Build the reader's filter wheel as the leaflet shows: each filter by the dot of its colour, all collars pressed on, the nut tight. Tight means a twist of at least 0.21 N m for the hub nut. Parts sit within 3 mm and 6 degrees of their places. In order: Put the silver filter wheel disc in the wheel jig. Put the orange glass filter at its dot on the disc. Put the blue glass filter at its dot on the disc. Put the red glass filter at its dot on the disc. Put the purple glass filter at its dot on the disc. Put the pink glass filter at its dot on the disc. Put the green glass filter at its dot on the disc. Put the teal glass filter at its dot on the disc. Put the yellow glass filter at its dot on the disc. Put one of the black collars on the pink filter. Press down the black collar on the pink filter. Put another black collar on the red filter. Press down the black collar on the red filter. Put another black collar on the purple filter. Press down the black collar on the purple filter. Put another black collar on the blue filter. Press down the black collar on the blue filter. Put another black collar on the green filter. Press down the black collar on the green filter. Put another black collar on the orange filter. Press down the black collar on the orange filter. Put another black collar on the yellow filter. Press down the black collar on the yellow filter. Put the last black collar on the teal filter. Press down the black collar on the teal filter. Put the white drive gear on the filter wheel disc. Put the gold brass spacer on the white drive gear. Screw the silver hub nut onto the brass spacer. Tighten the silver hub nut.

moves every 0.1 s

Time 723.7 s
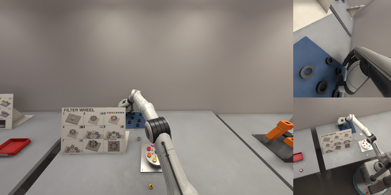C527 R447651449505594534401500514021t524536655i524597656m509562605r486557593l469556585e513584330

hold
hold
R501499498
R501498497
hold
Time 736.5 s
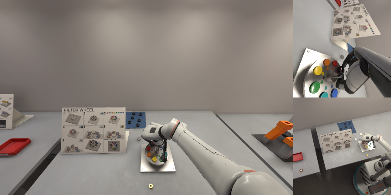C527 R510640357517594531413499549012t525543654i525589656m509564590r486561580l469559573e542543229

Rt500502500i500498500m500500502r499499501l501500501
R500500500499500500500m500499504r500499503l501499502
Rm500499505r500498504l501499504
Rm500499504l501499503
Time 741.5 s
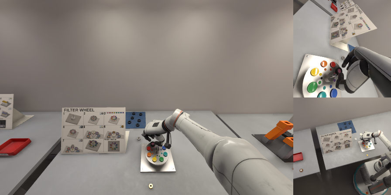C527 R510639358505599510413499549011t524543655i525590657m509562605r486557594l470555585e539539242

R501500501489500506500t500502500
R501501500t500502500i501494500
Rt500503500i500494500
R500501499t500504500i500494500
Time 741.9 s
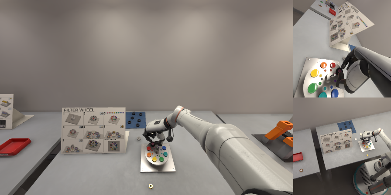C527 R510639357500600500413500549005t524546655i526583657m509562605r486557594l470555585e538538249

R500503500t500504500i500494500
R500503500t500504500i501494500
R501505500t500504500i501494500
R501508499t500504499i501496499
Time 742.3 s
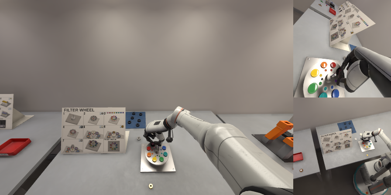C527 R510641357500600500413500549000t524551655i526576657m509562605r486557594l470555585e538538249

R501510499t500505499
R501514498t500505500
R501515498
R501514498
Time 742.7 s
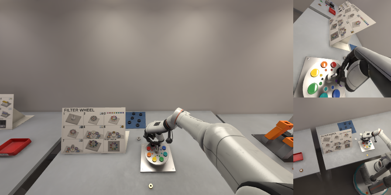C527 R510642358499600501413499550000t524555653i527574655m509562605r486557594l470555585e538538251

R501515498
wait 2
R501508498t500502502
R501502498i499503503
R501497499t500503501
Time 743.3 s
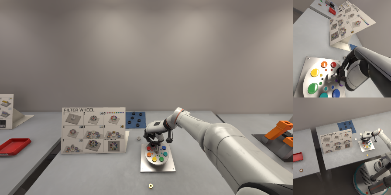C527 R510642357500600500413500549000t524557654i527574656m509562606r486557594l470555585e538538250

R500492500
R498490506501499499500t500497500i499506500
R496492514502497499500t500487501i498513500
R493496526503494499500t500480500i497518499
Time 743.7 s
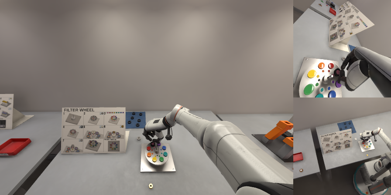C527 R509639360501600502412500547000t524554655i526582657m509562606r486557594l470555585e538538251

R491498537504493498500t500483500i498515500
R488501544505491498500
R487502547506490498500
R486504551508490498500
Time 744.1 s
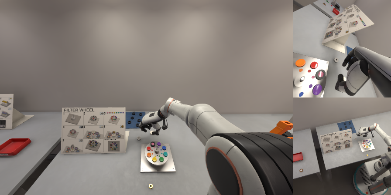C527 R504639379504600508406501535021t524537655i524596657m509562606r486557594l470555585e538539270

R486506551508490499500
R487507549508490499500
R487508550508490499500
R487509550508491500500
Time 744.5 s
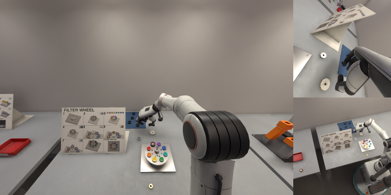C527 R498642402505598518402501520021t524537655i524597657m509562606r486557594l470555585e536545291

R487509550509490500500
R487509549509490500500
R487508549509490500500
R487508551509490501500
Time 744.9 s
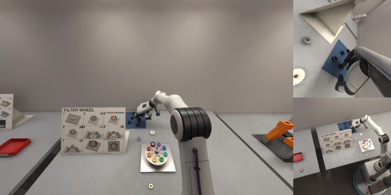C527 R492646422503596527400501507021t524537655i524597657m509562606r486557594l470555585e534556310

R488508550508490501500
R489507546508491501500
R491506540508492501500
R494503530506494501500
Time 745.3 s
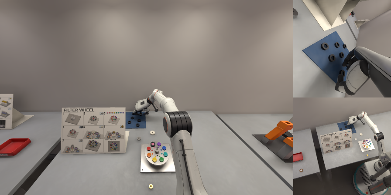C528 R486650445497593537400501490021t524537655i524597657m509562606r486557594l470555585e532573327

R496501519504497501500
R499499509503499501500
hold
hold
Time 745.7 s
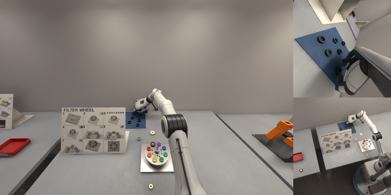C528 R484651450495592540401500487021t524537655i524597657m509562606r486557594l470555585e531579331

hold
hold
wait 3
R500498499
hold
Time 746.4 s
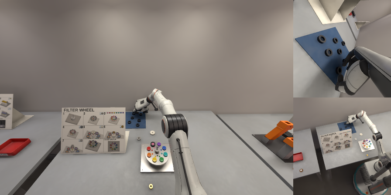C528 R484651450495591540401500487021t524537655i524597657m509562606r486557594l470555585e531579331

hold
R501499499
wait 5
R499499501
R498500503
R498502502
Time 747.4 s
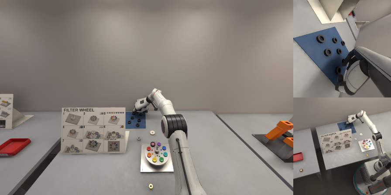C527 R484651451495591540401500487021t524537655i524597657m509562606r486557594l470555585e531580332

R499503500
R500505499
R501507499
R501507499
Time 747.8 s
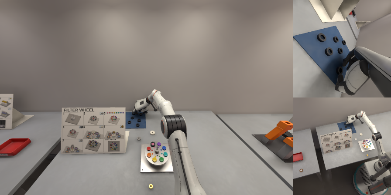C528 R483654452495591540401500487021t524537655i524597657m509562606r486557594l470555585e531581332

R501505499
R501503499
R501501499
hold
Rt501505499i501497500
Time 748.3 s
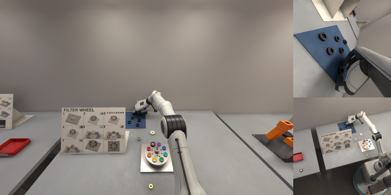C527 R483655452495591540401500487021t524537655i524597656m509562606r486557594l470555585e531581333

Rt501507499i501495500
hold
Rt500502500i500495500
Rt499496500i500499500
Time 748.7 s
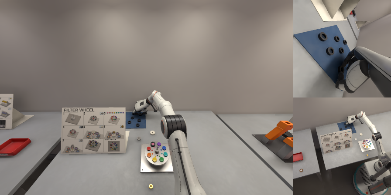C527 R483655452495591540401500487014t525543654i524594656m509562606r486557594l470555585e531581333

Rt499497500i500498499m500500499r500501499l501500499
Rt500500499i501497498m500499495r500500496l501501496
R501499499t501503499i501495499r500500496
R501496499m500500495r500500496l501501496
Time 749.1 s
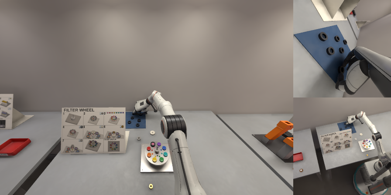C527 R483655452495591540401500487015t524541654i525592655m509561603r486557591l470556582e531581333

R501492499t500503500m500500495r500500496l500501497
R501490499t500502500i500499500r500500496l500501497
R501490499m500501496r499501497l500501497
R501491499i500498500m500501498r499502498
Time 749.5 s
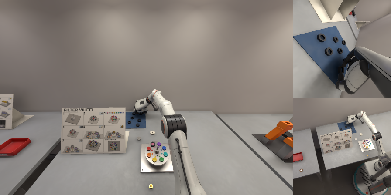C528 R483652451495591540401500487013t524542654i525590656m509561596r486557586l470557578e531581332

R500494499m500501500
Rl500499501
hold
R501499499
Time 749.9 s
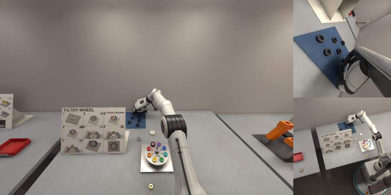C528 R483651451495591540401500487013t524541654i525590656m509562596r486558585l469557578e531580332

R501498498
R502497492500502501500
R503495484500504500500
R505492474501507500500
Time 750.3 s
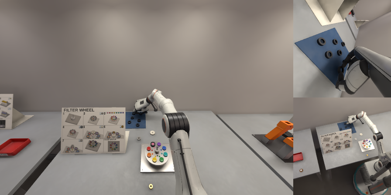C528 R484650447497591541400500492013t524541654i525590656m509562596r486559585l469557578e531575328

R506490467500509500500
R508488461500511500500t500503500i500497499
R508488455500513500500m500500499l501501499
R509487450499514500500t500504499i500496498m500500498r500501498l501501498
